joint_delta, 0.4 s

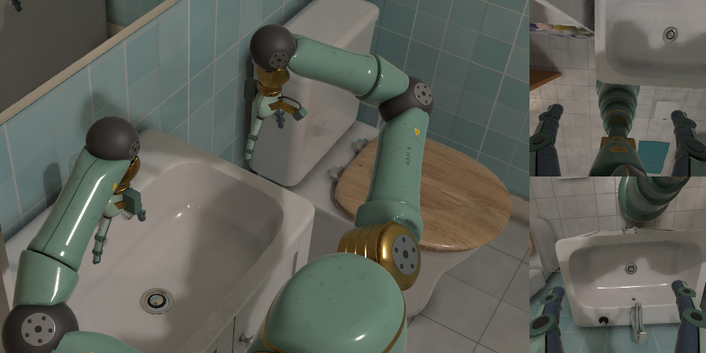R joints 143 68 -101 112 120 -114 -42, 295 -261 1168, 0 0 -100, 0 100 0, 83, tips 0 -50 96, 0 49 97. L joints 109 20 -69 94 -73 115 -10, 359 19 1150, 0 0 -100, 0 -100 0, 83, tips 0 50 96, 0 -49 97. Torso joints 371. Camera -194 628 2021, 35 -65 -68, -85 -53 7

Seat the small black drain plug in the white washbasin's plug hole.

R528506491510508499504500 L514502504512508500512500 T460
